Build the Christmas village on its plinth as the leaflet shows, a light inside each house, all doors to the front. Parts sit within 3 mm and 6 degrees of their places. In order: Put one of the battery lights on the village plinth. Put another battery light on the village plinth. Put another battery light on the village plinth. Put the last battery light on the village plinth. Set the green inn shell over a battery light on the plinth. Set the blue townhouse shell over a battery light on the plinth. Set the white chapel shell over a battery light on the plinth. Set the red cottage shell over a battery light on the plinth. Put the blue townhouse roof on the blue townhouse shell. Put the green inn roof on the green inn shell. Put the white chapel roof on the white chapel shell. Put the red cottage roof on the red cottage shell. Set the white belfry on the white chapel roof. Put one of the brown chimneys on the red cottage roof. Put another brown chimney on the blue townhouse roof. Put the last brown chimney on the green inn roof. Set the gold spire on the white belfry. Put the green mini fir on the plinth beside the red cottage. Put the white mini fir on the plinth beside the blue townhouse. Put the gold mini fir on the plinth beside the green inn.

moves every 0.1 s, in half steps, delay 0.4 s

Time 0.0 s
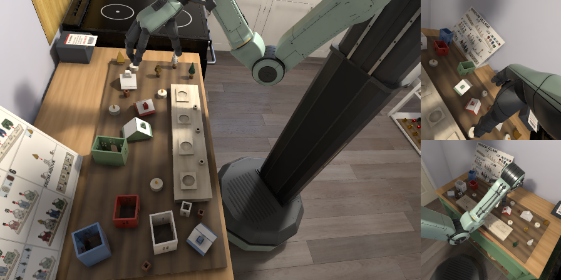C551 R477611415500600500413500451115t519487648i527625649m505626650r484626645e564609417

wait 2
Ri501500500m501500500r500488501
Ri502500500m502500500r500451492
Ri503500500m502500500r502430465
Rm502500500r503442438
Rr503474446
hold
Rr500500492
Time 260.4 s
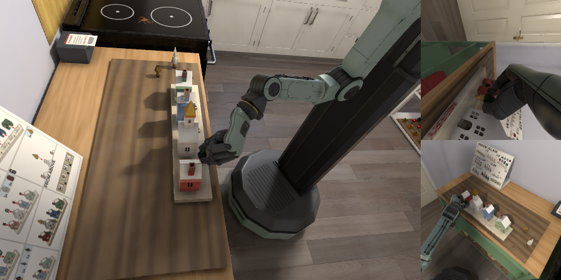C551 R519649355423563493511502401012t521535648i521576650m508554576r487552568e635620421

R502500500499500498500
hold
R500498500
R498498500498500500500
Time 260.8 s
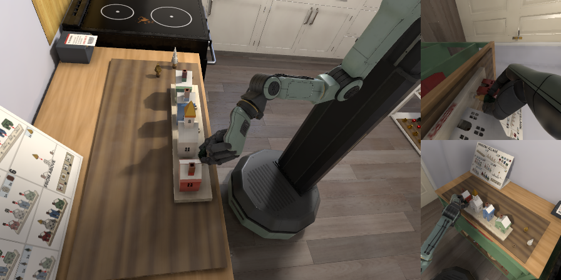C551 R519649356423563492511501401012t521535648i521576650m508554576r487552568e635620421

hold
R500500502
hold
hold
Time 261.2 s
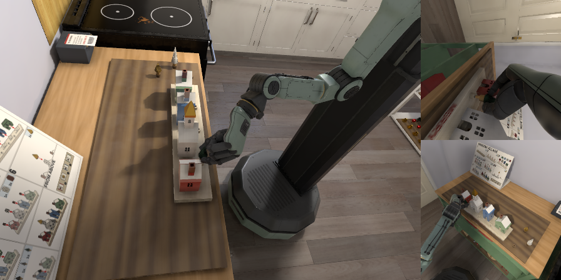C551 R519649355424564492511500401012t520535648i521576650m508554576r487552568e635620421

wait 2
R500502498
hold
R502504500
R502504500
R502504500
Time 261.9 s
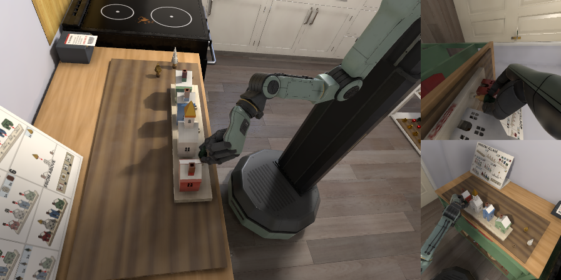C551 R519649356424564491511500401012t520535648i521576650m508554576r487552568e635620421

hold
R500504500
R500504500
R500504498
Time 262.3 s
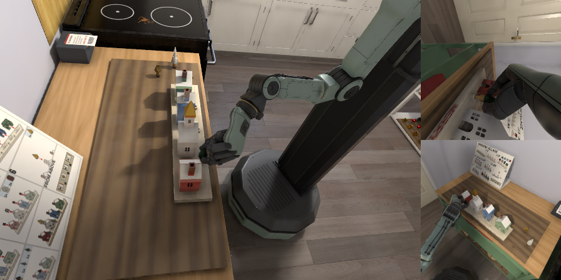C551 R519650355424564491511500401012t520535648i521576650m508554576r487552568e635620421

R500504498
R500504500
hold
R500502500
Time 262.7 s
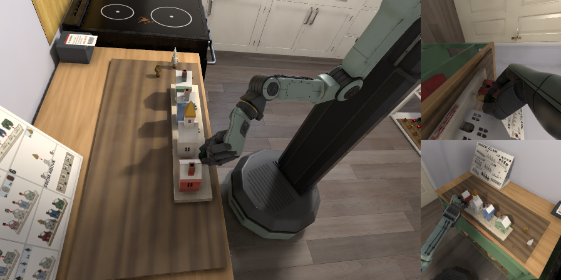C551 R519651355424564491511500401012t520535648i521576650m508554576r487552568e635620421

R500504500
R500504500
R500504500
R498506500
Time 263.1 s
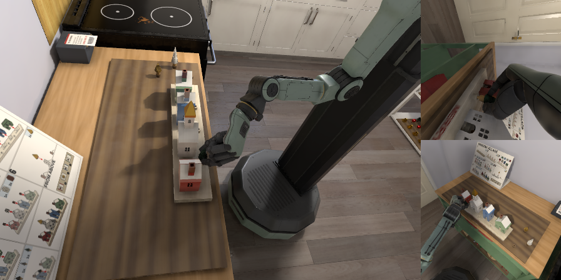C551 R519651355424564491511500401012t520535648i521576650m508554576r487552568e635620421

hold
R500504500
hold
R500504500
